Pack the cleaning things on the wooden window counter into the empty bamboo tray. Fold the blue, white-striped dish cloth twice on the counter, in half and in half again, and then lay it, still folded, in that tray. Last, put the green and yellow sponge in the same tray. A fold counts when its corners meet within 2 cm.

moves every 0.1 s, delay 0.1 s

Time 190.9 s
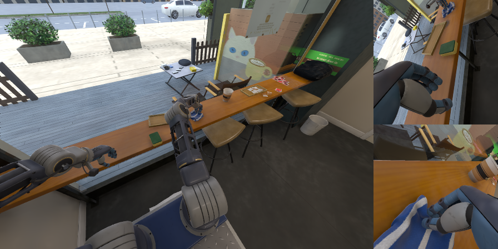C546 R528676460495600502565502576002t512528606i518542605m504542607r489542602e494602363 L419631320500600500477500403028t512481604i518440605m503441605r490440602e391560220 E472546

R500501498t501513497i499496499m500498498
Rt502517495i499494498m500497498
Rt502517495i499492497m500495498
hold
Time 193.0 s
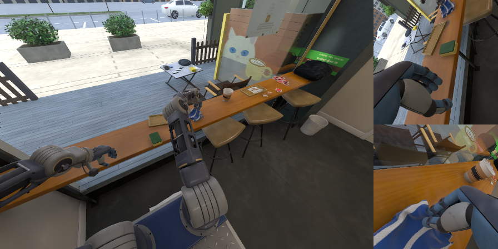C546 R526668457493600499565506576000t512530605i517543606m503543606r489538602e493595362 L419631320500600500477500403028t512481604i518440605m503441605r490440602e391560220 E472546

R506516504502500498500
R504514503502500499500
R503511501
R502506500
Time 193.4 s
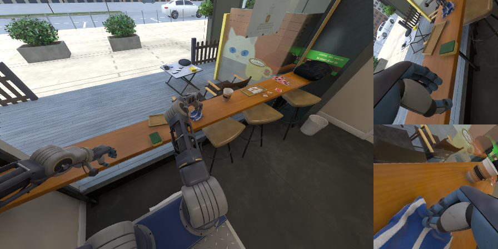C546 R527674459495600502565502576000t512530605i517543606m503543606r489538602e494600363 L419631320500600500477500403028t512481604i518440605m503441605r490440602e391559220 E472546

R501502499
hold
hold
hold
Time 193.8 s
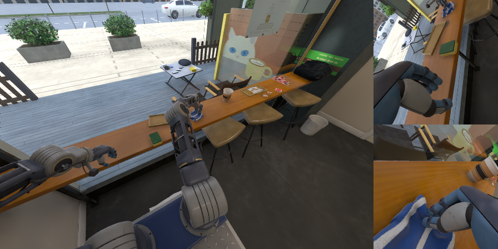C546 R528676459495600502565502576000t512531605i517543606m503543606r489538602e494601363 L419631320500600500477500403028t512481604i518440605m503441605r490440602e391559220 E472546

Rt501510497i500497499m500500499r500506501
Rt501498499i501510501m500510500r499513501
Rt500489499i500515500m500512499r499519500
Rt500487499i500515499m500514499r500513500
Rt500490500r501507499
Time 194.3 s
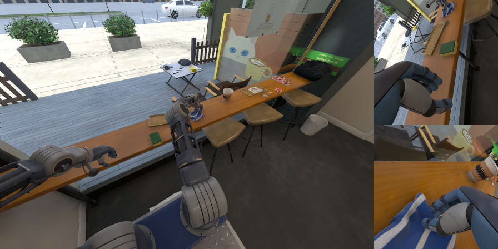C546 R528676459495600502565502576020t512523604i518556606m503555605r488555603e494601363 L419631320500600500477500403028t512481604i518440605m503441605r490440602e391559220 E472546

Ri500504499r501505499
Ri500501500m500501500
Rr500503500
R500498500
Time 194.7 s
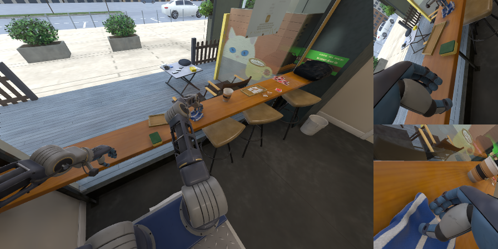C546 R528676459495600502565502576029t513519605i518560605m503560605r489560602e494601363 L419631320500600500477500403028t512481604i518440605m503441605r490440602e391559220 E472546

hold
R501498499
hold
hold
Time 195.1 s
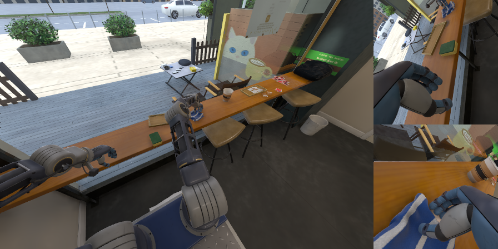C546 R528675460495600502565502576029t513519605i518560605m503560605r489560602e494601363 L419631320500600500477500403028t512481604i518440605m503441605r490440602e391559220 E472546

R500498499
R500497499
R501494499
R501490499
R500487499
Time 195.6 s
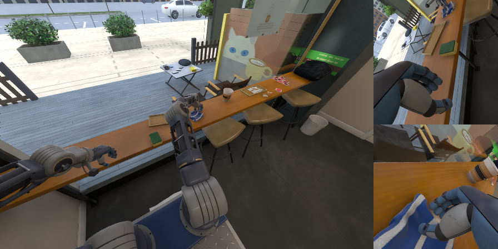C546 R528674460495600502565502576029t513519605i518560605m503560605r489560602e494600363 L419631320500600500477500403028t512481604i518440605m503441605r490440602e391559220 E472546

R498483497
R497481495
R498487496
hold
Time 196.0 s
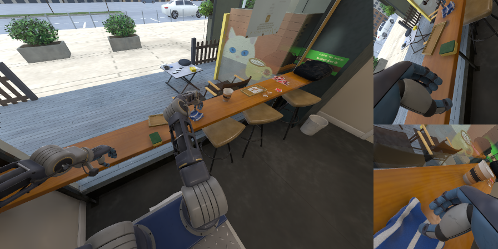C546 R527667458495600502565502576029t513519605i518560605m503560605r489560602e493595361 L419631320500600500477500403028t512481604i518440605m503441605r490440602e391559220 E472546

hold
R498506495501500499500t500497500i500503500m500503500r500503500
R496513492502500498500
R495516493502500498500t500498500i500502500
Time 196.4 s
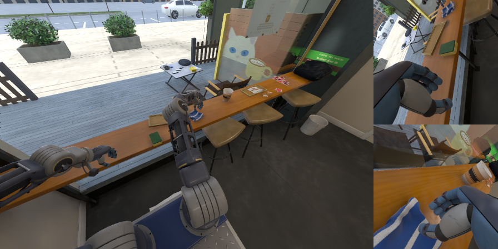C546 R526668458496600503565501576030t513518605i518561605m503560605r489561602e492595361 L419631320500600500477500403028t512481604i518440605m503441605r490440602e391559220 E472546

R498516495
R500514497
R501510498
R501505499
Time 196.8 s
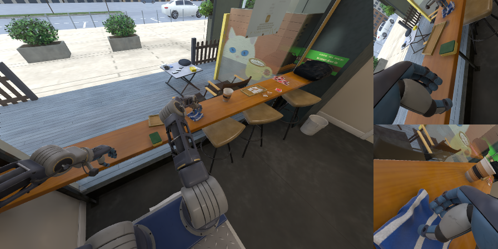C546 R525675456497600504565498576034t512516605i518563605m503562605r489563602e489598361 L419631320500600500477500403028t512481604i518440605m503441605r490440602e391559220 E472546

hold
hold
R500500499
R500501499m501501501
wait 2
R500502499
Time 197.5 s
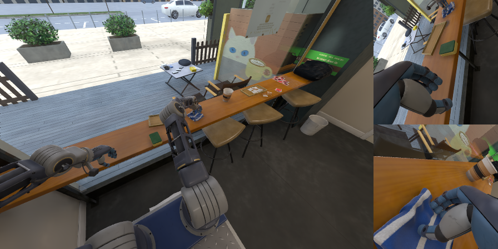C546 R525676456498600505565498576034t513516605i518562605m504562605r489563602e489598361 L419631320500600500477500403028t512481604i518440605m503441605r490440602e391560220 E472546

hold
Rm500501501
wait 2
Rt500505500i500495500m500496501r500495500
Rm500495500
Rt500505500i500495500m500495500r500495500
Rt500505500i500495500m500495500r500495500
Rt500505500i500495500m500495500r500495500
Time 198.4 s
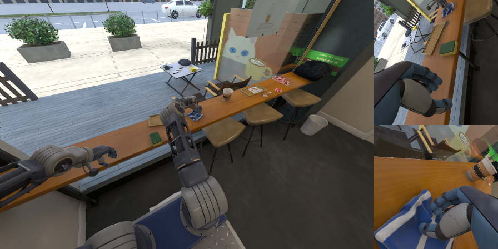C546 R525676456498600505565498576026t513520605i518558605m504558605r489558602e489598361 L419631320500600500477500403028t512481604i518440605m503441605r490440602e391560220 E472546

Rt500505500i500494500m500495500r500495500
Rt500505500i500494500m500495500r500495500
Rt500506500i500494500m500496501r500495500
Rt500507499i500493499m500496500r500495500
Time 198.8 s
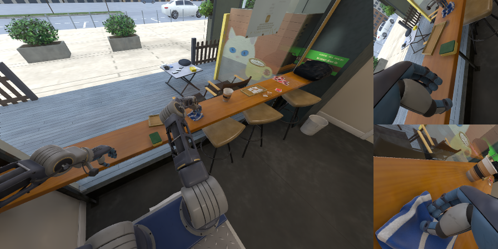C546 R525676456498600505565498576015t513524605i518552606m504552605r489551602e489598361 L419631320500600500477500403028t512481604i518440605m503441605r490440602e391560220 E472546

Rt500507499i500493499m500495500r500495500
Rt500506500i500494500m500495500r500495500
Rt500505500i500495500m500496500r500495500
Rt500506500i500494499m500495500r500495500
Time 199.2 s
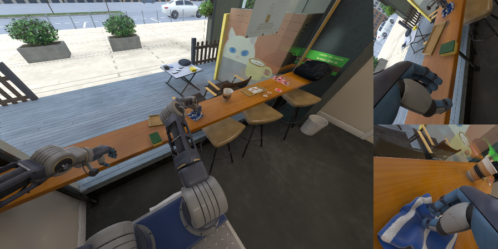C546 R525676456498600505565498576004t513530605i518546606m504547605r489546602e489598361 L419631320500600500477500403028t512481604i518440605m503441605r490440602e391559220 E472546

Rt500508499i500493498m500495500r500494500
Rt500504499m500495500
Rt500509497i499495498m500498499
Rt501515495i499492497m500497498
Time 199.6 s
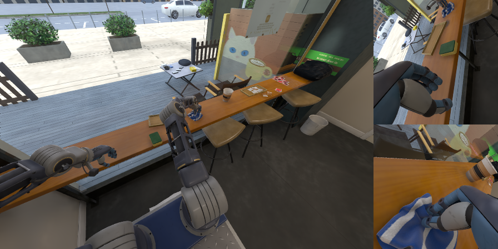C546 R525676456498600505565498576002t513530606i518543606m504544606r489540603e489598361 L419631320500600500477500403028t512481604i518440605m503441605r490440602e391560220 E472546

Rt501521493i498490496m500496497
Rt502522493i499489496m500495498
hold
hold
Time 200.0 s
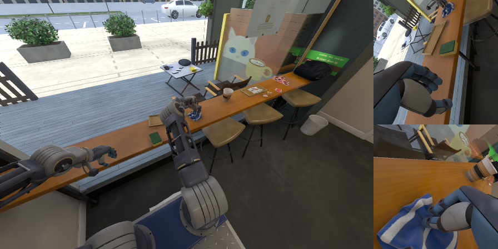C546 R525676456497600505565498576000t513530606i519542606m503544605r489539603e489598361 L419631320500600500477500403028t512481604i518440605m503441605r490440602e391560220 E472546

Rt501522492
Rm501494497
R501501498
R500497498
R500492498
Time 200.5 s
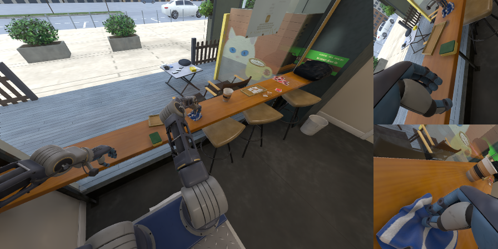C546 R525676456497600504565498576000t513530606i521541605m504544606r489539603e489598361 L419631320500600500477500403028t512481604i518440605m503441605r490440602e391560220 E472546

R500487498
R499483498499500501500
R498482497497500503500
R498484496497500503500
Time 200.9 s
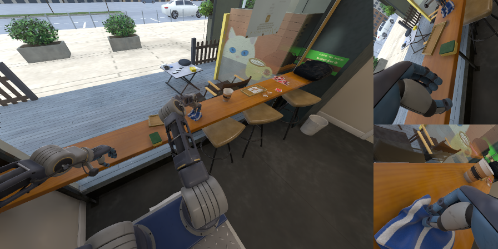C546 R524670455495600502565501576000t512531606i521541605m504544606r489539602e489593360 L419631320500600500477500403028t512481604i518440605m503441605r490440602e391559220 E472546

R499489497498500502500
hold
hold
hold
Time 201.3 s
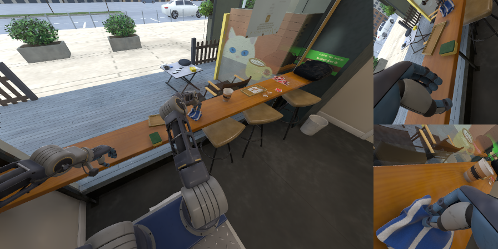C546 R524667454494600500565504576000t512531606i521541605m504544606r489539602e490591360 L419631320500600500477500403028t512481604i518440605m503441605r490440602e391560220 E472546

R500498499
R499493497
R497487495499500501500
R496482494
R496480493498500502500
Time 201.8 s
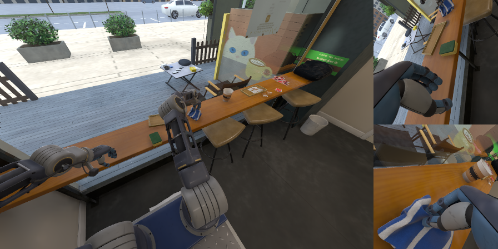C546 R523663453493600499565505576000t512531606i521541605m504544606r489539602e489588358 L419631320500600500477500403028t512481604i518440605m503441605r490440602e391559220 E472546

R495478492498502502500
R495479492498503502500
R494480492498503502500
R495484492498503501500
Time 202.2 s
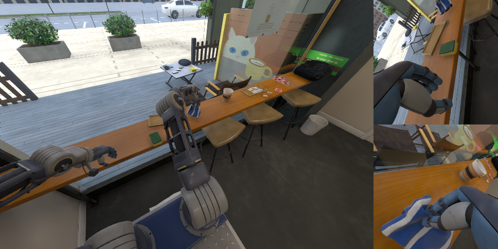C546 R520654450490599497567509574000t512531606i521541605m504544606r489539602e488582355 L419631320500600500477500403028t512481604i518440605m503441605r490440602e391559220 E472546

R497490495499502501500
R499496498
hold
hold
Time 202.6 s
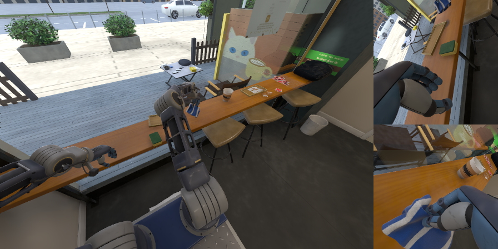C546 R519652449489599496568511572000t512531606i521541605m504544606r489539602e487580355 L419631320500600500477500403028t512481604i518440605m503441605r490440602e391559220 E472546

hold
hold
hold
hold
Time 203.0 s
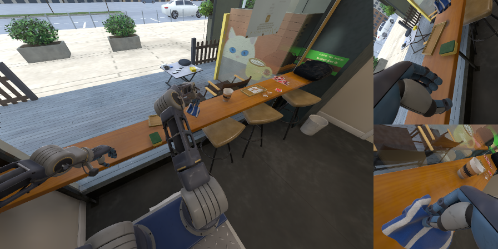C546 R519652449489599496568511572000t512531606i521541605m504544606r489539602e487580355 L419631320500600500477500403028t512481604i518440605m503441605r490440602e391559220 E472546

hold
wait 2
R490498497500504500500
R478498495500508501500
R468498494500511501500
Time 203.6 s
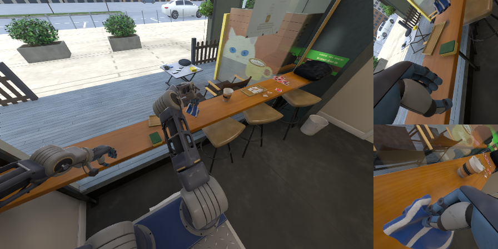C546 R516652448488599497571511570000t512531606i521541605m504544606r489539602e486581354 L419631320500600500477500403028t512481604i518440605m503441605r490440602e391559220 E472546

R464497493500513501500
R460497493501514501500
R459498493501515502500
R459500493500515502500
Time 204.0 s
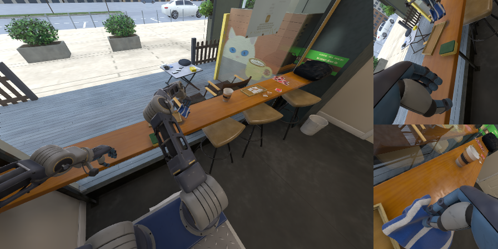C546 R500651446486599500583512555000t512531606i521541605m504544606r489539602e476585351 L419631320500600500477500403028t512481604i518440605m503441605r490440602e391559220 E472546

R459502492500514502500
R459503492501513501500
R459505493500511501500
R461507493500511502500
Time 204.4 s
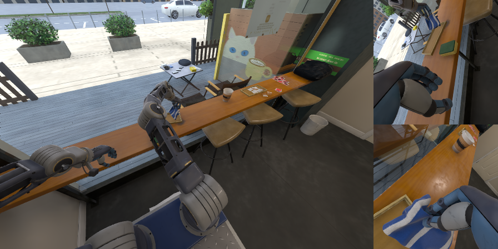C546 R479653443484599504593514535000t511531606i521541605m504544606r489539602e467593349 L419631320500600500477500403028t512481604i518440605m503441605r490440602e391559220 E472546

R464507493500510502500
R469506494500509501500
R476505496500507501500
R487502498
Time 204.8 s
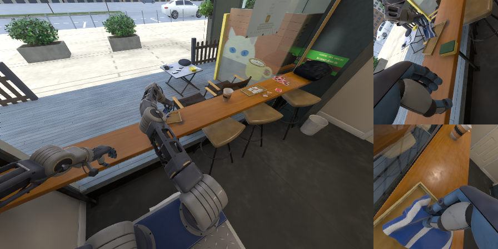C546 R465656441483598506596515522000t511531606i521541605m504544606r489539602e468601351 L419631320500600500477500403028t512481604i518440605m503441605r490440602e391560220 E472546

hold
hold
hold
hold
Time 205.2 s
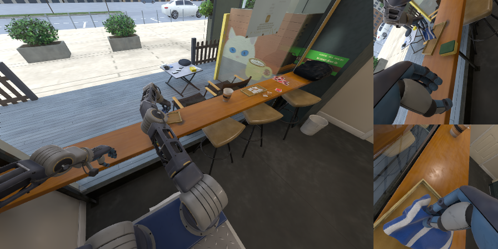C546 R464656441483598506596516521000t511531606i521541605m504544606r489539602e468601351 L419631320500600500477500403028t512481604i518440605m503441605r490440602e391560220 E472546

hold
R502499499
hold
hold
hold
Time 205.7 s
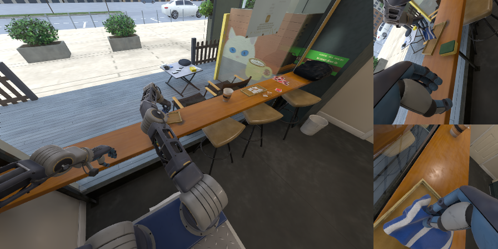C546 R465656441483598506596516522000t511531606i521541605m504544606r489539602e468601351 L419631320500600500477500403028t512481604i518440605m503441605r490440602e391559220 E472546

hold
hold
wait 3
R501504501502500501500
R502509502503500501500
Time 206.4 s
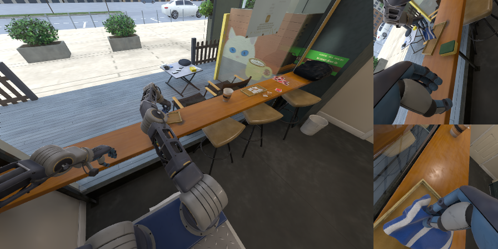C546 R465656441483598507596516522000t511531606i521541605m504544606r489539602e468601351 L419631320500600500477500403028t512481604i518440605m503441605r490440602e391559220 E472546

R504513503502500502500
R506513503502500502500
R510513503500500501500
R511512503498500501500
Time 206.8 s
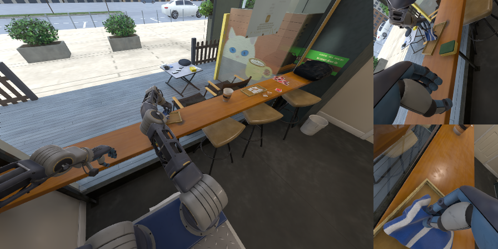C546 R466663443480598509596517522000t511531606i521541605m504544606r489539602e467603351 L419631320500600500477500403028t512481604i518440605m503441605r490440602e391559220 E472546

R514512503497500501500
R513512502497500500500
R513512502
R514511502499500499500
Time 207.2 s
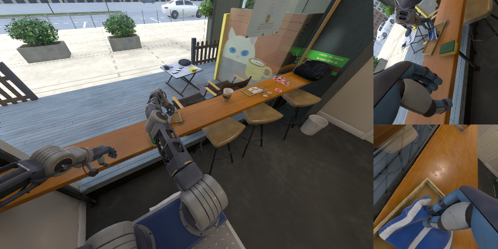C546 R472668445480598506596519521000t511531606i521541605m504544606r489539602e472607354 L419631320500600500477500403028t512481604i518440605m503441605r490440602e391560220 E472546

R513510502500500498500
R512509501
R511507501500500499500e502508502
R509506501500500499500
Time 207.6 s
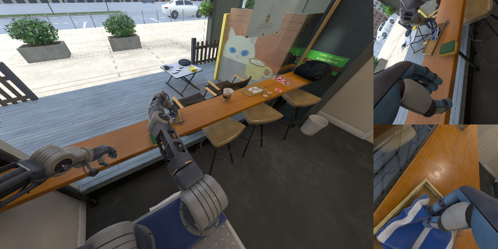C546 R477673445482598505596516521000t511531606i521541605m504544606r489539602e473610355 L419631320500600500477500403028t512481604i518440605m503441605r490440602e391560220 E472546

R506504500500500499500
hold
hold
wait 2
R501499498t503518494i496494497m500497498r500502500
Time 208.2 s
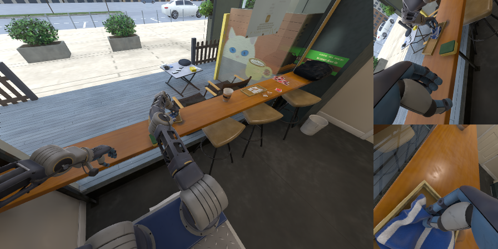C546 R478673446483598505596516521000t511531606i521541605m504545606r489539602e473611356 L419631320500600500477500403028t512481604i518440605m503441605r490440602e391560220 E472546

R502498498t502504497i497504500m499506499r500509501
Rt502490499i498515501m499515500r499517501
Rt502485499i499514499m500511499r500517500
R500498499t501484500i499517499m500511500r501511499
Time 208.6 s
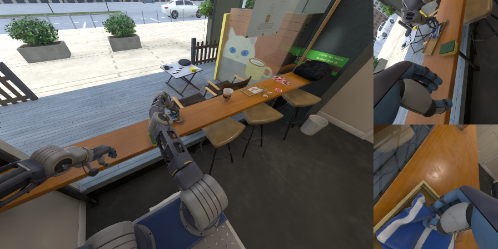C546 R479673446483598505596516521017t512525605i518552606m503556605r489554603e473610355 L419631320500600500477500403028t512481604i518440605m503441605r490440602e391560220 E472546

Rt500492500i499510500r501507499
Rr500505499
R501498499i500501500
Rr500502500
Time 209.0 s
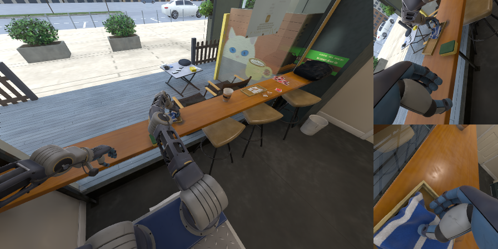C546 R479673446483598505596516521033t513516605i518562605m503562605r489561602e473610355 L419631320500600500477500403028t512481604i518440605m503441605r490440602e391560220 E472546

R501498499
R500496499
R500494499
R501490499
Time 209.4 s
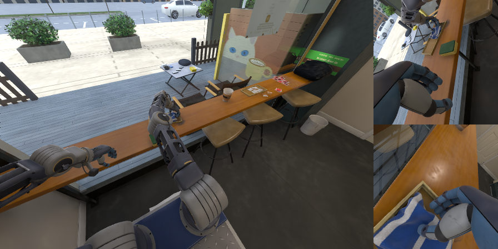C546 R479672445483598505596516521033t513516605i518562605m503562605r489562602e473609355 L419631320500600500477500403028t512481604i518440605m503441605r490440602e391560220 E472546

R502485498
R504478495
R508476491500500499500
R513480486499497496500
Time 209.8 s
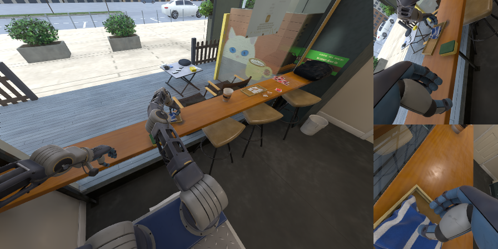C546 R480664444483598505597515521033t513516605i518562605m503562605r489562602e470602353 L419631320500600500477500403028t512481604i518440605m503441605r490440602e391560220 E472546

R516487482498494493500
R517491480498493492500
R518493479498493492500
R517493480498494492500
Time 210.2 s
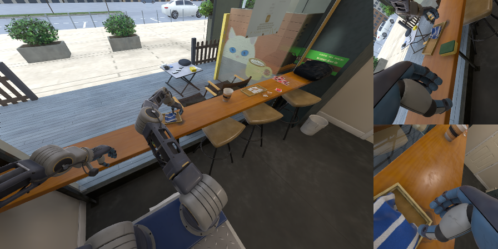C546 R487660437492600502595507529033t513516605i518562605m503562605r489562602e464596347 L419631320500600500477500403028t512481604i518440605m503441605r490440602e391560220 E472546

R514495483499495493500e485495486
R509496490e491498491
R504498496500499499500e497501498
R501499499
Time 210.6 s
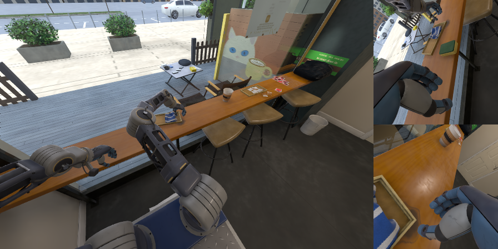C546 R492658431500600500594500535033t513516605i518562605m503562605r489562602e458593341 L419631320500600500477500403028t512481604i518440605m503441605r490440602e391560220 E472546

hold
hold
hold
R502499502501492499500
R503500504502484498500
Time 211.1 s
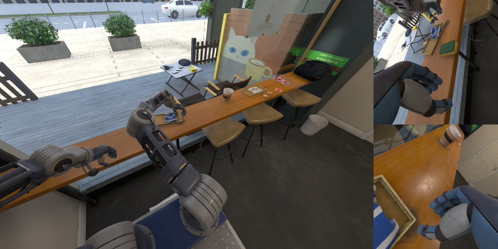C546 R492658431500600500593500536033t513516605i518562605m503562605r489562602e458592340 L419631320500600500477500403028t512481604i518440605m503441605r490440602e391560220 E472546

R503500505503482498500
R503500505503482498500
R503500505503481498500
R502500504503481498500
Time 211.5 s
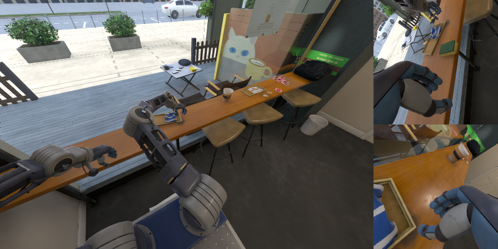C546 R493659434503600504580495560033t513516605i518562605m503562605r489562602e458587338 L419631320500600500477500403028t512481604i518440605m503441605r490440602e391560220 E472546

R503500504503482498500
R503500505503482499500
R504500505503481499500
R504500505503481498500
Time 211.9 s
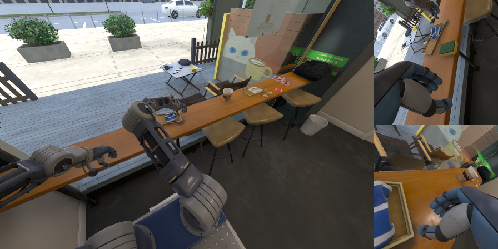C546 R494659437503599509560490579033t513516605i518562605m503562605r489562602e463578339 L419631320500600500477500403028t512481604i518440605m503441605r490440602e391560220 E472546

R504500505503482498500
R503501505503482499500
R504501505503481499500
R504500506503481498500
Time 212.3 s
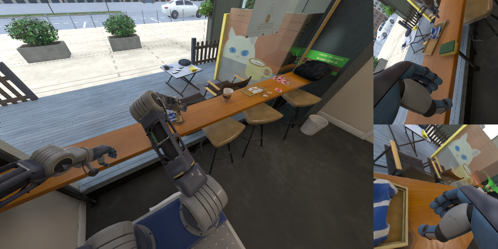C546 R495660439503599515536485592033t513516605i518562605m503562605r489562602e476569343 L419631320500600500477500403028t512481604i518440605m503441605r490440602e391560220 E472546

R503500506503482498500
R503501505503482499500
R504501505503481500500
R504501505504481500500
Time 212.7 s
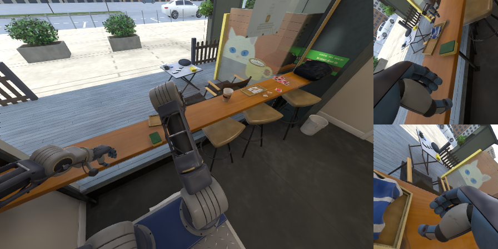C546 R496661442502598519512481597033t512516605i518562605m503562605r489562602e489565347 L419631320500600500477500403028t512481604i518440605m503441605r490440602e391560220 E472546

R503501505505482501500
R503502505505482502500
R504502506506482503500
R505503506506482503500
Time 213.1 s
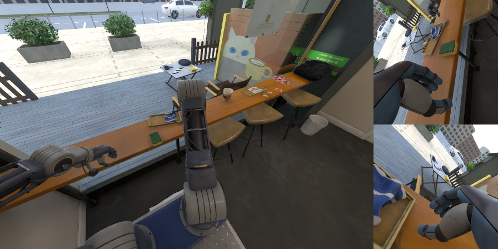C546 R497661444496597525485474596033t512516605i518562605m503562605r489562602e512565352 L419631320500600500477500403028t512481604i518440605m503441605r490440602e391560220 E472546

R504504506505482502500
R504504506505482502500e555526506
R503504505505483503500
R503504505504484503500
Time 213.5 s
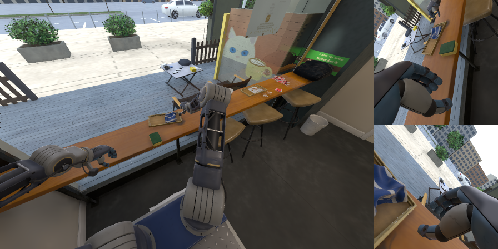C546 R497663448485594531461466586033t512516605i518562605m503562605r489562602e535573355 L419631320500600500477500403028t512481604i518440605m503441605r490440602e391560220 E472546

R501505503503486502500
R502502503503490501500
R499501502503493501500
R504498503503494501500e533571491
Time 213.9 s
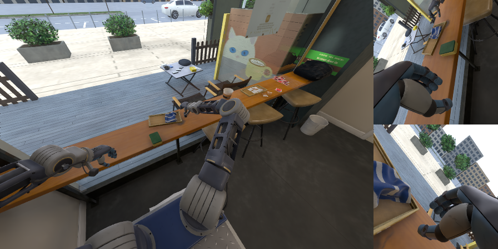C546 R498665450477592532445460574033t512516605i518562605m503562605r489562602e564601353 L419631320500600500477500403028t512481604i518440605m503441605r490440602e391560220 E472546

R503498502503493501500e519561492
R505499503503492502500
R501500505504487502500
R502502506505483502500
